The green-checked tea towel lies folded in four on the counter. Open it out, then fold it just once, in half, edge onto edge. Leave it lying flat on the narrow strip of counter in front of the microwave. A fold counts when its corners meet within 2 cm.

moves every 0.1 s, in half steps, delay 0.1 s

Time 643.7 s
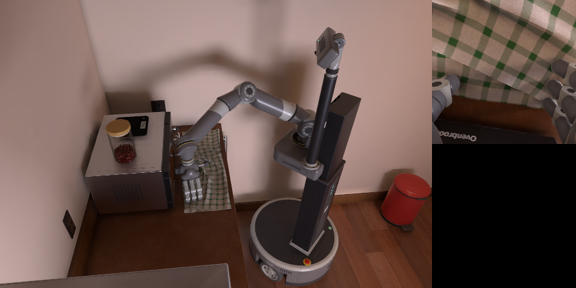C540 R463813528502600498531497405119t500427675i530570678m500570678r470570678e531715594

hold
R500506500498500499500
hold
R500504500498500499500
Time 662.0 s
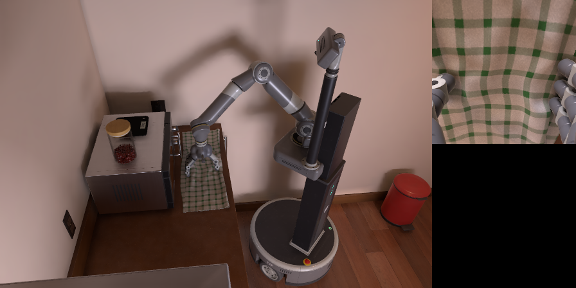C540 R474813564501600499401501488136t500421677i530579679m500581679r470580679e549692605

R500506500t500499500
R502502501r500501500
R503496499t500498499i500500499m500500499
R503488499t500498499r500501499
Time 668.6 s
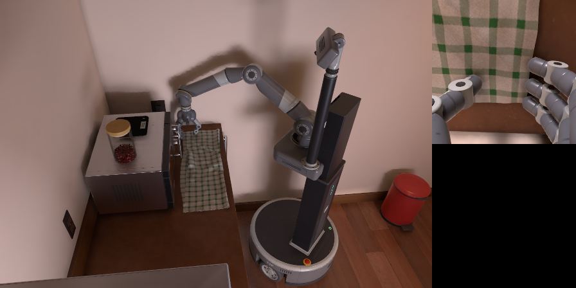C540 R450813642501600499401500489058t500458676i530539678m500539678r470539678e544709634

R500500500
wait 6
R500502500
R500504500
hold
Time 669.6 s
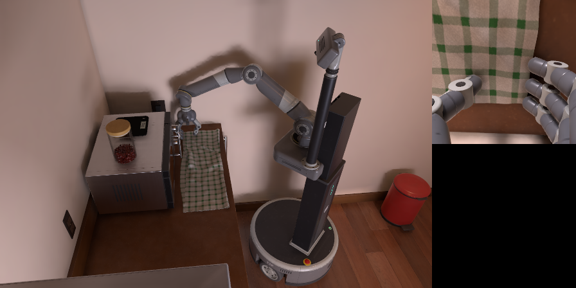C540 R450813642501600499401500489058t500458676i530539678m500539678r470539678e544710634

R500506500
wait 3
Rt500501500i500499500m500499500r500499500
R499506502
Rt500502500i500498500m500498500r500498500
R497506501t500504500
Rt500508498i500496499m500496499r500496499
R496506500t500513498i500493499m500494499r500494499
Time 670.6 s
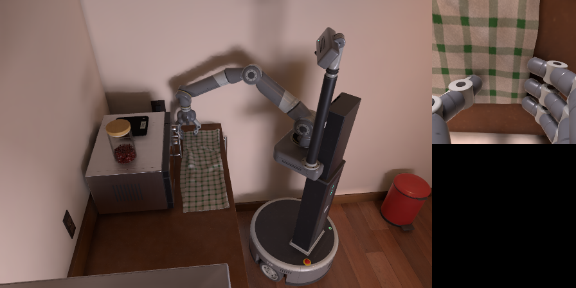C540 R450814642501600499401501489056t500459676i530538678m500538678r470538678e543710634

Rt500512498i500493499m500493499r500494499
R498506499t500509498i500493499m500494499r500494499
Rm500495500
R498506499t500502500i500497500m500497500r500498500
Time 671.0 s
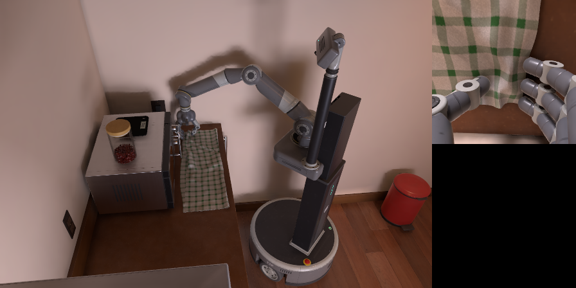C540 R449814642500600499401500489038t500470674i530532677m500532677r470532677e543711634

Rt500497502i500500501m500500501r500501501
R498506499t500494502i500502501m500502501r500502501
R497506501t500494502m500502501
Rt500494502i500502501r500501501
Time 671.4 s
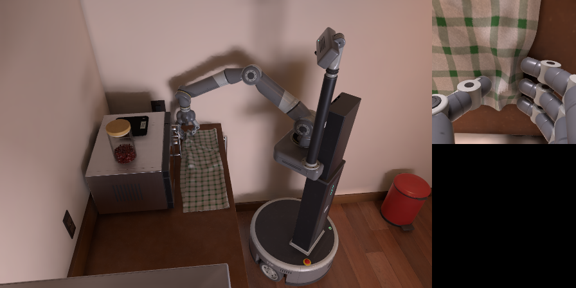C540 R448814642500600499401500489035t500472674i530530677m500530677r470531677e543711634

R498508499i500501501m500501501r500500501
R498508499
R498508499t500498501i500499500m500499500r500499500
R498508499t500501500i500499500m500499500r500499500
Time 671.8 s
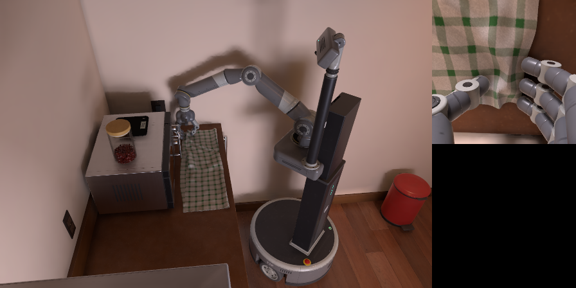C540 R448814642500600499401500489039t500468675i530531678m500531678r470531678e542711634

R498508499t500506499i500497499m500497499r500497499
R496508498t500511498i500494499m500495499r500495499
Rm500495499r500495499
R497506501t500508498i500495499m500495499r500495499
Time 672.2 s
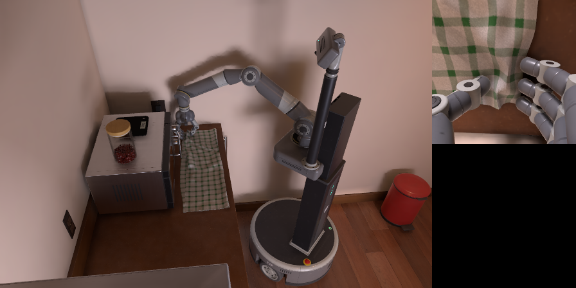C540 R447814642501600499401501489033t500472674i530528677m500528677r470528677e542712634

Rm500496500
Rt500500501i500498500m500498500r500498500
Rt500498502m500500501
Rt500497502i500501501r500501501
Ri500500501r500500501
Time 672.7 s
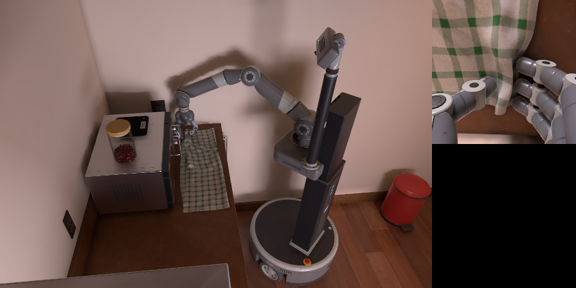C540 R447814642500600499401500489023t500478674i530524677m500525677r470524677e542712634

R502504501499500506500t500496502r500500501
R504502500498500517500
R506500501498500521500
R504504502
